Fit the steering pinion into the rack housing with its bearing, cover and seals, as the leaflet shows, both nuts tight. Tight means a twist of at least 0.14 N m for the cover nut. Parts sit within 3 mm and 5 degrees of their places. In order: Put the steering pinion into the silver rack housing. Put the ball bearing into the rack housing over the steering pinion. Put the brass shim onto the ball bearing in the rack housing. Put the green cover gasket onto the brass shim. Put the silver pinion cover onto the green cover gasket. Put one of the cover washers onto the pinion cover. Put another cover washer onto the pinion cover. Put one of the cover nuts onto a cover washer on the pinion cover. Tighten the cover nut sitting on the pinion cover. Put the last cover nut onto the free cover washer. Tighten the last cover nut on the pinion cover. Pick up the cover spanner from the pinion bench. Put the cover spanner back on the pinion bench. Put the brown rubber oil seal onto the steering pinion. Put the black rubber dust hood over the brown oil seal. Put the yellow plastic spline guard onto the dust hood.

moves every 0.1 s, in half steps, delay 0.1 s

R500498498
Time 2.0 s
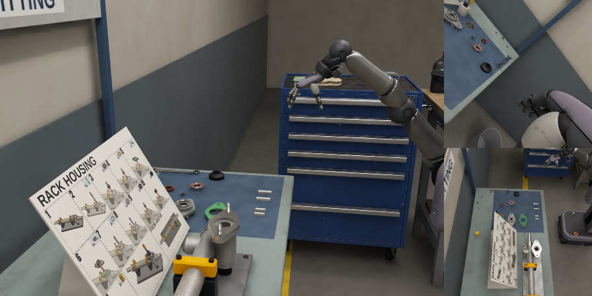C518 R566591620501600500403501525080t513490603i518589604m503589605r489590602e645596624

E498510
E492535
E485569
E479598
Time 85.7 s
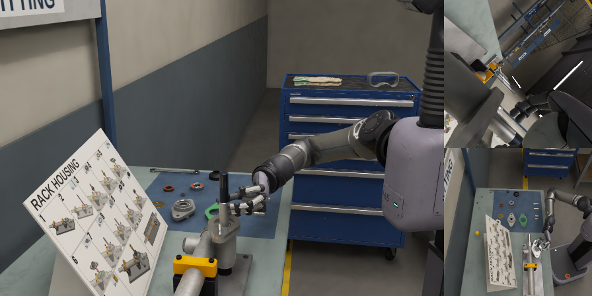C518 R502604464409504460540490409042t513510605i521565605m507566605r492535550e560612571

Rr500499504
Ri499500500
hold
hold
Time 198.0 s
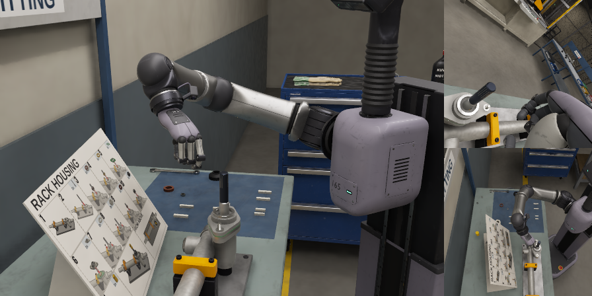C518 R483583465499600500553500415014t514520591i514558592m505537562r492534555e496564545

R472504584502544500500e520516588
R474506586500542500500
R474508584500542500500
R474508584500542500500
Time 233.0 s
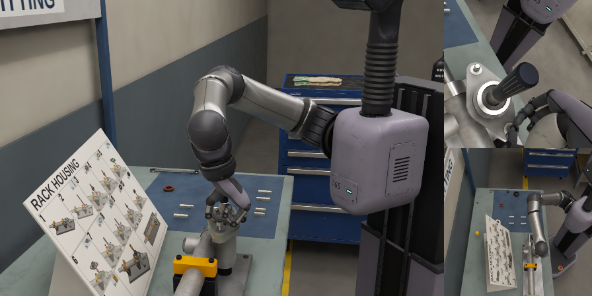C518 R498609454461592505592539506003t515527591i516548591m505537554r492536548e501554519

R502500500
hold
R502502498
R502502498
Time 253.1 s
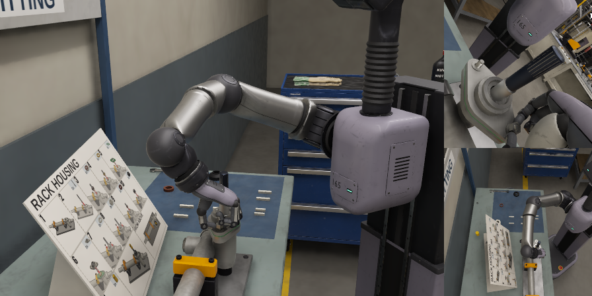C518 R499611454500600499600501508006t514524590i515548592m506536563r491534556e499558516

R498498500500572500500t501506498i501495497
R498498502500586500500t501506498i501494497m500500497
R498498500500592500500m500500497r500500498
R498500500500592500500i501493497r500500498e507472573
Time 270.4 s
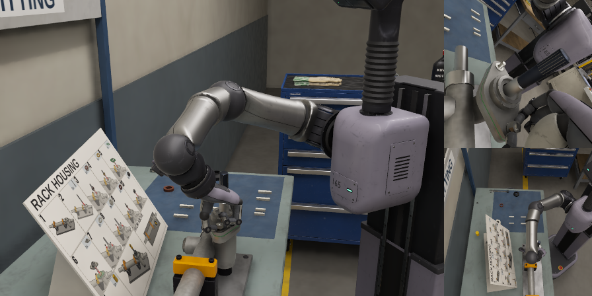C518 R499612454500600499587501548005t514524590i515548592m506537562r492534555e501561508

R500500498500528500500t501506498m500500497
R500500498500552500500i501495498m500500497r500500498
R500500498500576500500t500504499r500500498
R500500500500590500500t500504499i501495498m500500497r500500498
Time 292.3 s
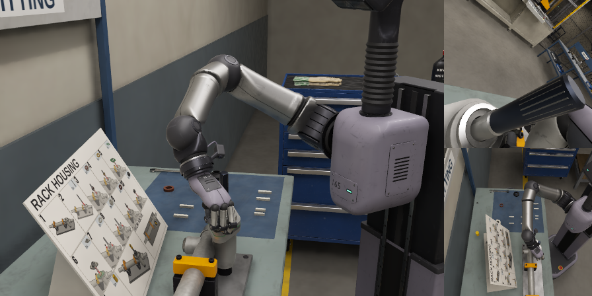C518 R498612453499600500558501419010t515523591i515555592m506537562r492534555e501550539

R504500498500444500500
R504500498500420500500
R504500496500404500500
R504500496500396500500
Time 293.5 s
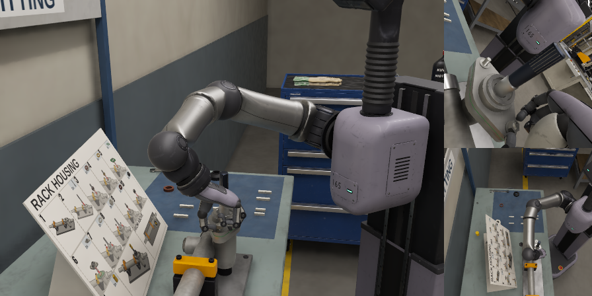C518 R499612453500600499597501522011t515523591i514557592m505537562r492534555e499561513

R500500502
hold
Rt500505500
hold
R500500502500504500500i500499499
R500500502500528500500
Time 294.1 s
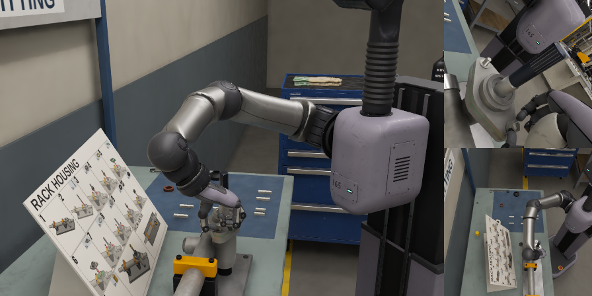C518 R499612453500600500598500522009t515525591i514557592m505537562r492534555e499561513

R500500502500556500500
R498500502500580502500t500498499
R498500502500596500500t500500498i501496498m500500499r500500499
R500500500498604500500t500503498i501493498m500500497r500500497
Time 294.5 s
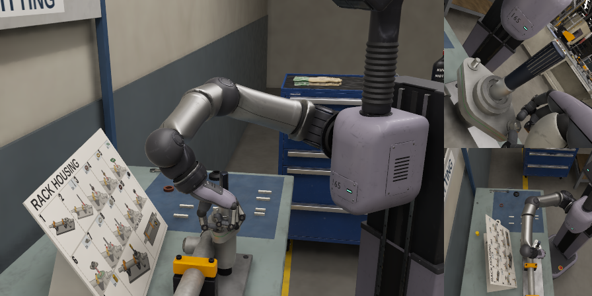C518 R499612453499600500600501493007t514527590i514557592m505537562r492534555e498560520

R500498500498606500500t501505498i501493498
R500498500498598500500m500500497
R500498500498584500500t501505499i501496499m500500497r500500498
R502498498498554500500r500500498
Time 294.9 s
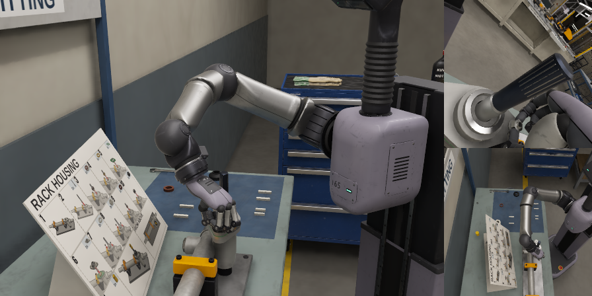C518 R498612453499600500576501435003t515528589i515551590m506537559r492534553e499554534

Rm500500498r500500498
Rt500500501i499500500m500499500r500501500
Rt500496501i499504501m500500503r500500503
Rt499494502i498506502m500500505r500500505
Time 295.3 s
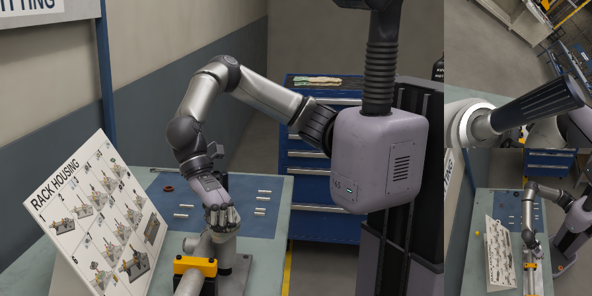C518 R498612453499600500558500419001t515530589i516549589m506537557r492534551e500550539

Rt499494502i499506502
Rt499494502m500500503
R502500500500496500500i500501500
R502500498500472500500
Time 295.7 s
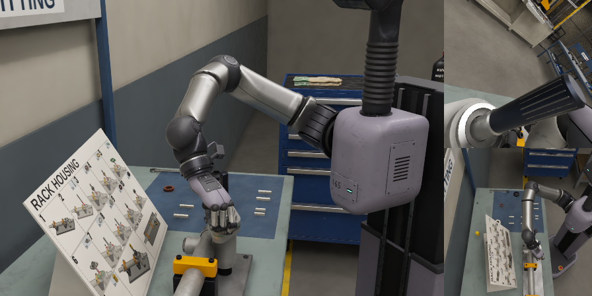C518 R498612453499600500559500419009t514524590i514556592m506537562r492534555e500550539

R504500498502444500500t500499500
R504500496502420500500t500501500
R506500497500404500500
R506500499500396500500t500501500
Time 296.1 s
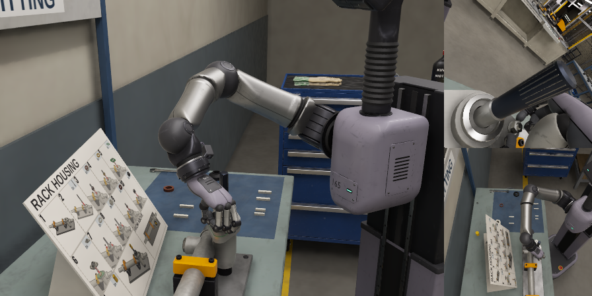C518 R498612453499600500579501439011t514522591i515556591m506537563r492534556e498554533

R508500499500396500500e500536416
R506500499500404500500
R506500501502416498500
R504500500502446500500
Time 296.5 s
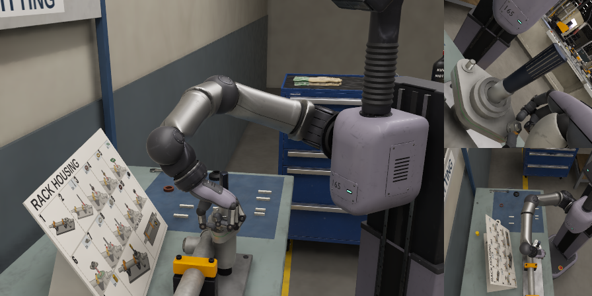C518 R499612453499600499600501498011t514523590i514556592m506537563r492534556e498560519

R502500502
R500500502500494500500
hold
hold
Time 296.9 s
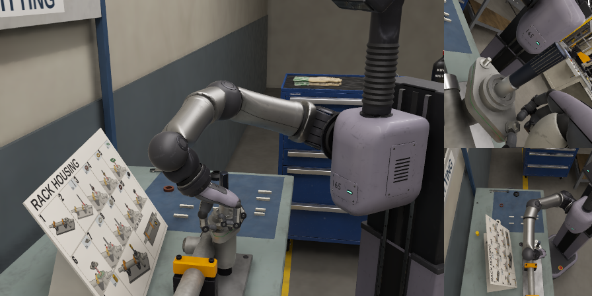C518 R499612453500600499598500522011t514523590i514557592m506537563r492534556e499562513

Rt500504500i500499500
hold
R500500502500504500500t500504500
R500500502500528502500i500499499
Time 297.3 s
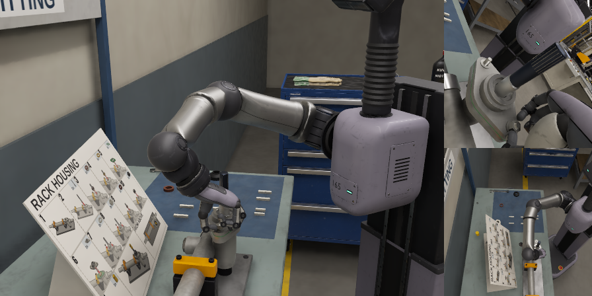C518 R499612453500600499598500522009t514526590i514558592m506537563r492534556e499562513

R500500502500556502500t500498500i500497499
R500500502500582500500t500500499i501495498m500500498r500500498
R498500502500596500500t501503498i501493497m500500497
R498500500500604500500t501505498i501493497r500500497
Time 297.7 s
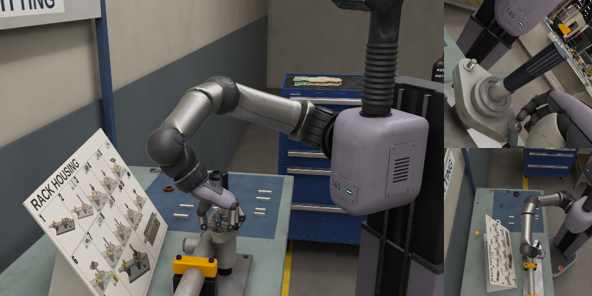C518 R499612453499600500599501486008t514525590i514555591m506537562r492534555e498560520

R498498500498606500500m500500497
R502498500498598500500t501504499m500500497r500500498e509468577
R502496500498584500500t501504499i500497500r500500498
R504498498498554498500t501504499m500500497r500500498
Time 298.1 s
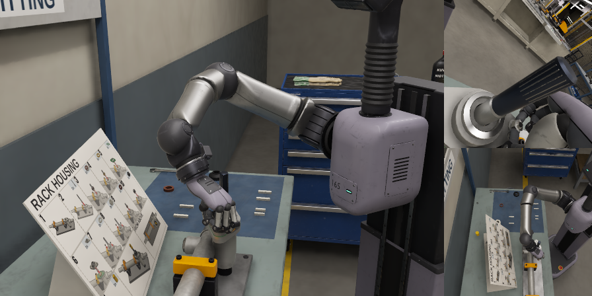C518 R498612453498600501572502430003t514528589i515550589m506537558r492534552e499554534

R504498496498526498500r500500498
Rt501502499i500501500m499500500r500501500
Rt500498500i499504501m500500504r500500503
Rt500495501i499507502m500499506r500500505
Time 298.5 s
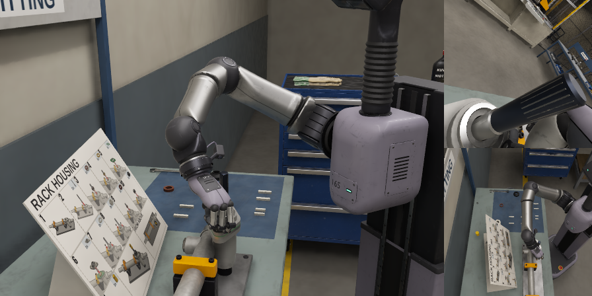C518 R498612453500600500558500419002t515528589i515549589m505537556r492534550e500551539

Rt499494502m500500505
Rt499496501
R500500500500496502500t500499500r500500501
R500500500500472502500
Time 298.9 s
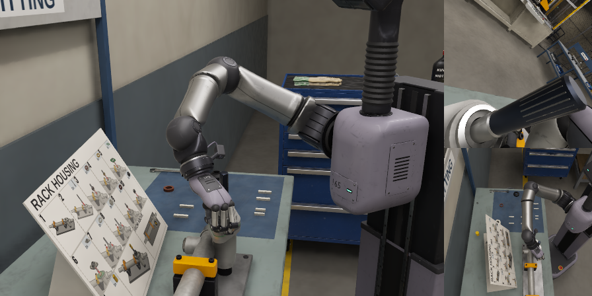C518 R499612453500600500559500419010t514523590i515556592m505537562r492534555e500551539

R502500498500444500500
R504500496502418500500
R504500496502404500500
R506498497500398500500
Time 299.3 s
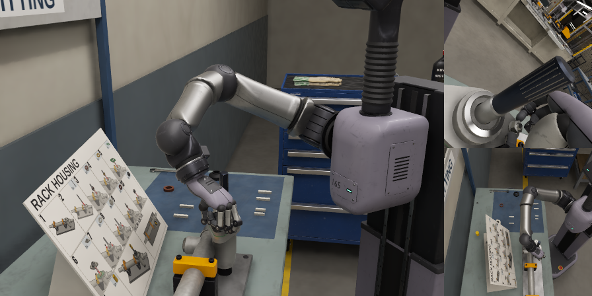C518 R499612453499600500584501445010t515523590i515556592m505537562r492534555e498555534

R506498497500396500500
R506498499500404500500
R504500500500416500500
R502500500500446500500
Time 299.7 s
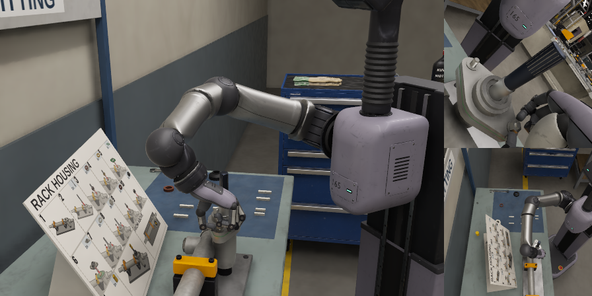C518 R499612453499600499600501505011t515523590i514557592m505537562r492534555e498560519

hold
hold
hold
Rt500504500i500499499
Rt500505500
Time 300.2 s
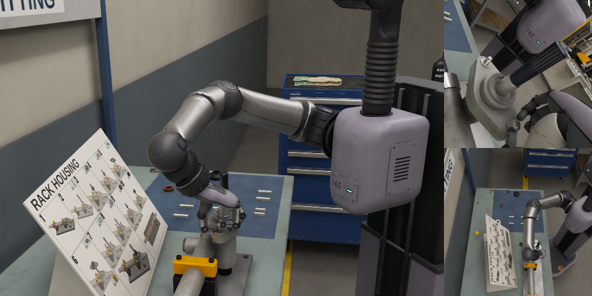C518 R499612453500600499597500522011t515523590i514558592m505537562r492534555e499561513

hold
Rt500502500i500499500
R502500502500504500500i500499500
R502500502500528500500t499497500
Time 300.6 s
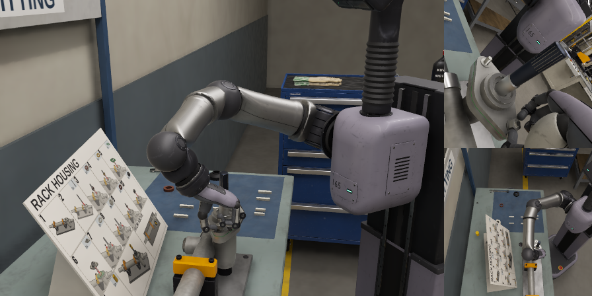C518 R499612453500600499598501522008t515527590i514558592m505537562r492534555e499561513

R502500502500556500500t500499499i501496498m500500499r500500499
R502498502500582500500t500502499i501494498m500500497r500500497e488490569
R500498502500596500500
R500498502500604500500t501504499m500500497
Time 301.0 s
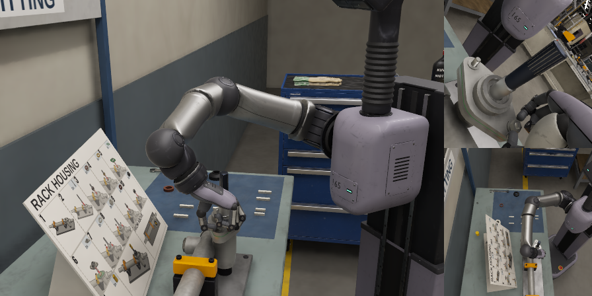C518 R499612453499600499600501493008t514526590i515556591m505537561r492534554e498560520

R500498502500604500500t501505499i500497499m500500497r500500498
R502498500498598500500t501505499i500497499r500500498
R504496498498584500500m500500497r500500498
R504496498498554500500t501505498i501497499r500500498
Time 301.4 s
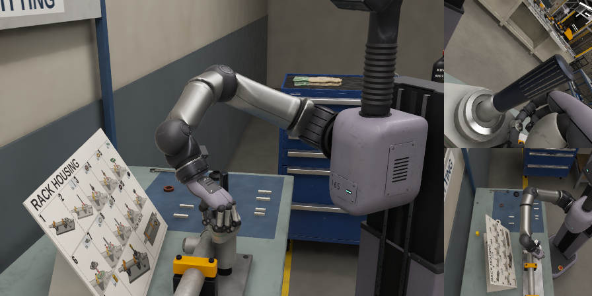C518 R498612453499600500576501435003t515528589i515552590m505537557r492534551e498554535

Rt500504499i500498500
Rt500499500i500501501m500500502r500500501
R502500496500500500500t500497501i499503501r500500502
Rt500495501i499505501m500500503r500500503
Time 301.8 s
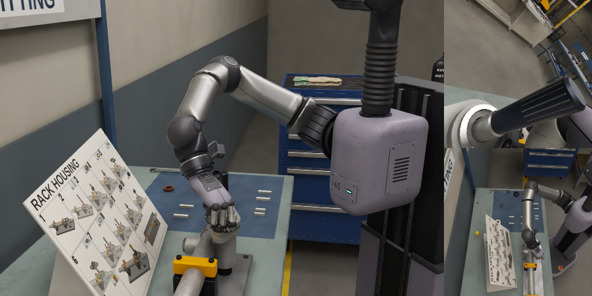C518 R499612453499600500558501419001t514530589i515550590m505537556r492534550e500551539

hold
Rm500500502r500500502
R502500498500496500500t500498500i500501500m500500503r500500502
R502498498500472500500
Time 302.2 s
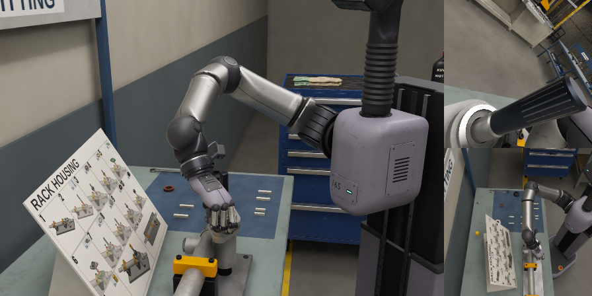C518 R499612453499600500558500419008t514525590i515554591m505537559r492534553e500551539

R504498498500444500500i500501500
R504500498500418500500i500501501m500500501r500500501
R504500496500404500500
R504500498500398500500m500500501r500500501
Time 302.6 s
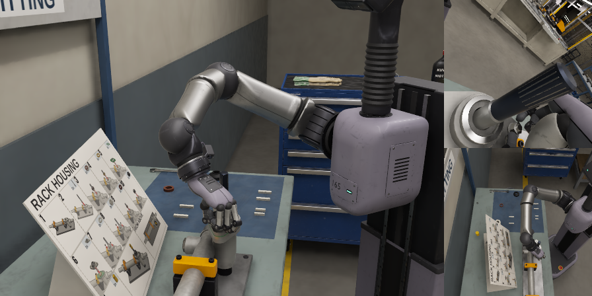C518 R499612453499600500579501439010t514523590i515555591m505537561r492534554e498555534

R504500498502396500500
R504500500502404500500
R504500500500418500500
R504500502500446500500
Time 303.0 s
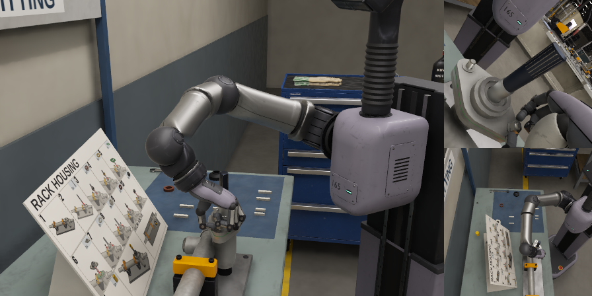C518 R499612453500600499600500499010t514523590i515557592m506537562r492534555e498560519

hold
hold
hold
hold
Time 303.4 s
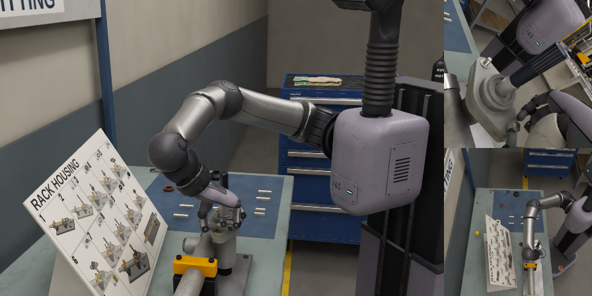C518 R499612453500600499597500522011t515523590i514557592m506537562r492534555e499561513

Rt500505500i500499499
hold
hold
Rt500498500
Rt500500499i501495498m500500499r500500499
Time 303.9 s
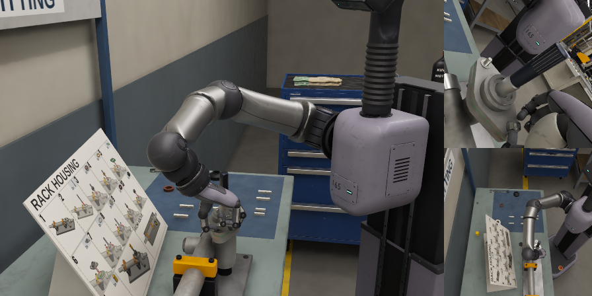C518 R499612453500600499598500522009t514526590i514559592m506537562r492534555e499561513

Rt500503498i501493497m500500497r500500497
R500500502500514500500i501493497
R498500500500542500500t501505499i501495499m500500497e489500533
R500498498500570502500t501504499m500500497r500500498
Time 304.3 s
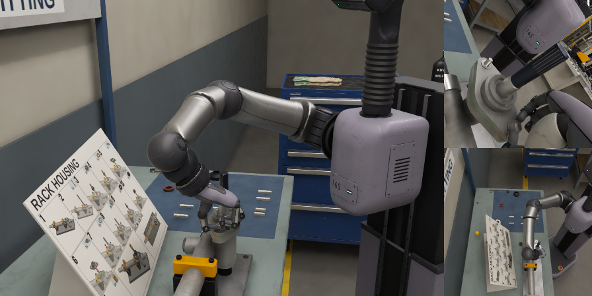C518 R499612454500600499598500520005t514527589i515553589m506537560r492534553e499561514

R502498498500590502500t501504499i500498500r500500498
R502498500500600500500i500497500m500500497r500500498
R500498502498606500500t500505498i500497499r500500498
R500498502498602500500t501506498i501496499m500500498r500500498
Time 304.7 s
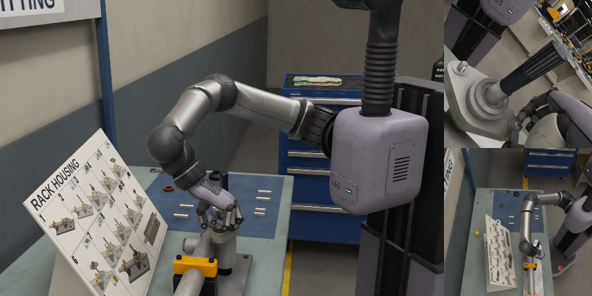C518 R498612453499600500595501470003t514528589i515551590m506537557r492534551e497559525

R502498502498592500500m500500498r500501498
R502498502498570498500m500500498r500501498
Ri500496499m500500498
R504500500500516500500t501502499i500498499m500500499
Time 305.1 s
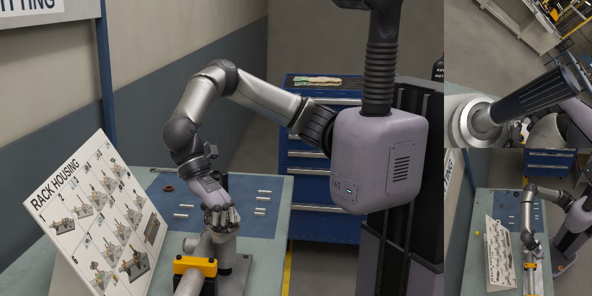C518 R498612453499600500564501423000t514531589i516550590m506537554r492535548e500552538

Rt500499500i500500499m500500502r500499501
Rt500495501i500505501m500500503r500499503
Rt501495501m500500504r500499504
Rt501496501i499504501m500499504r500500504
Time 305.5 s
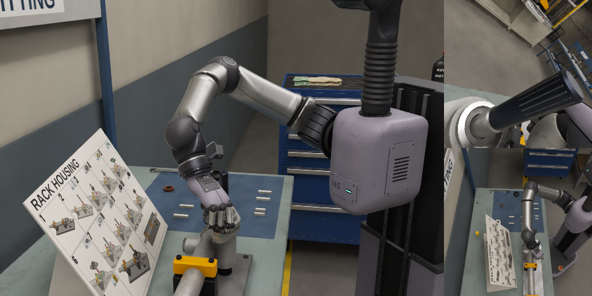C518 R498612453499600500558500418003t513528589i515551590m506537555r492534549e500551539

Rt501498501m500499504r500500503
R502498498500484500500r500500502
R504498498500458500500t501499501i500501501m500500502r500500502
R504498496500430500500i500501501m500500502
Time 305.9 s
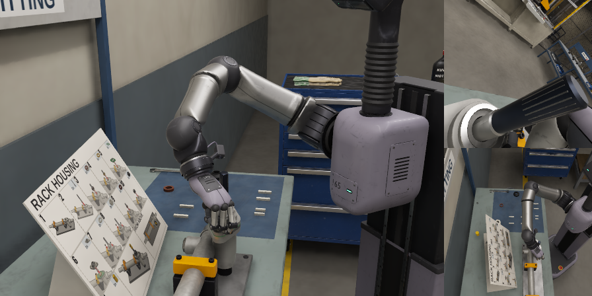C518 R499612453499600500560501420008t514524590i515555591m506536560r492534553e500551539

R504500496500410500500
R504500496500400500500t500499500r500500501e487542421
R506500497500396500500
R506500499500400500500
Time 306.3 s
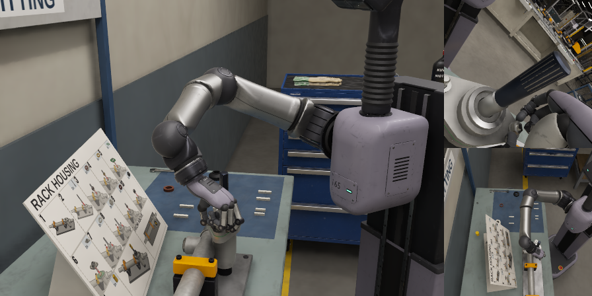C518 R499612453499600500591501460009t515524590i515555591m506536561r492534554e497558529

R504498498500408500500m500501501
R504498498502430500500
R502498500502462500500
hold
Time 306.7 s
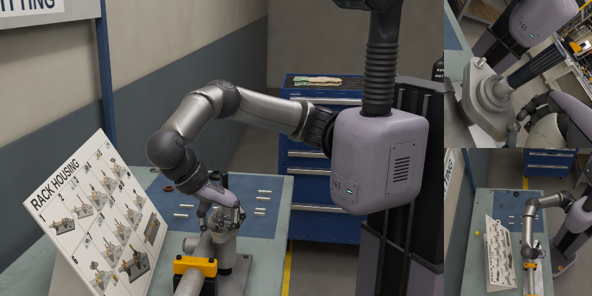C518 R499612453500600499599500516011t515523590i514557592m506537562r492534555e499562515

hold
hold
R502500500500500502500
hold
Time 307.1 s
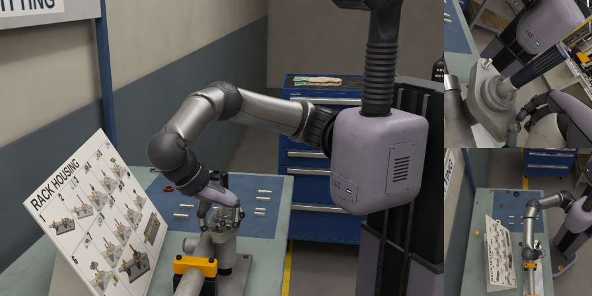C518 R499612454500600500598500522010t515523590i515556592m506537563r492534555e499562513

hold
Rt500505500i500495500
hold
Ri500495500
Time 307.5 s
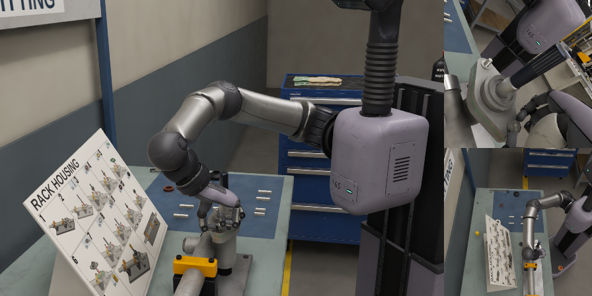C518 R499612454499600499598501522009t514524590i515555591m506537563r492534555e499562513

Ri500495500
Ri501495500
Rt501498500i501495500
R500500502500514500500t501499500i500499500
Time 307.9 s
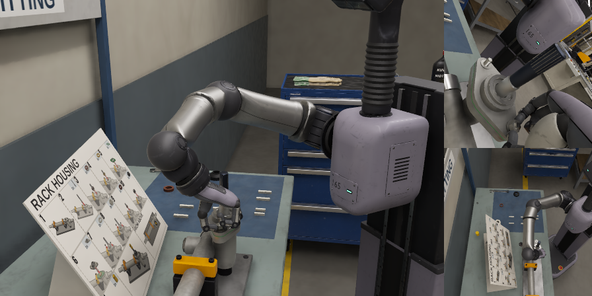C518 R499612453499600499598501522004t514526591i515549592m506537563r492534555e499562513

R500500502500542500500t501504498i500497498m499499499
R498500502498570500500t501507498i501495497m500500497r500500498
R498500502498590500500t501508497i501493496
R498500502500600500500m500500497r500500498e492482588
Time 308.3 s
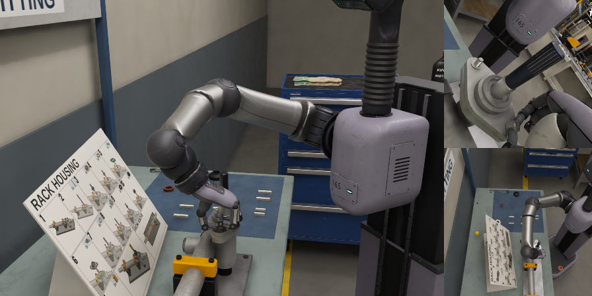C518 R499612453499600500600501501003t514526590i516547591m505537562r492534555e498560518

R498500500500606500500m500500497r500500498
R498500500498602498500i501495498r500500498
R500500500498594498500m500500497r500500498
R500500500498570500500r500500498
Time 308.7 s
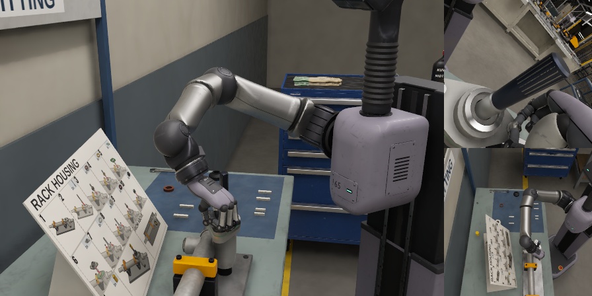C518 R499612453499600500581501441000t514529589i516545590m506537558r492534552e498556533

R502500500500540500500t502505498m500500498r500500498
Rt501502499i500498499r500500499
Rt500500499i500500499m500500501r500500501
Rt500498500i500502500
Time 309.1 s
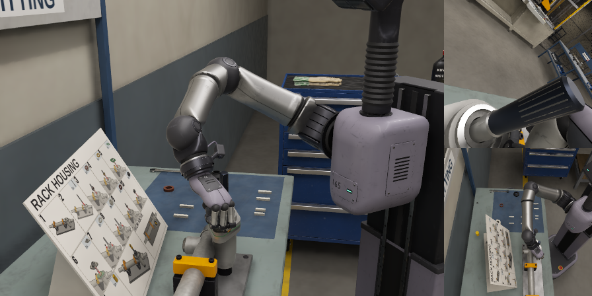C518 R499612453499600500559501419000t514529589i516545590m506537556r492534550e500552539

Rt500497500i500503500
Rt500496501i500504500
Rt500494502i499508501m500500502r500500502
Rt500494502i498508501m500499504r500500503
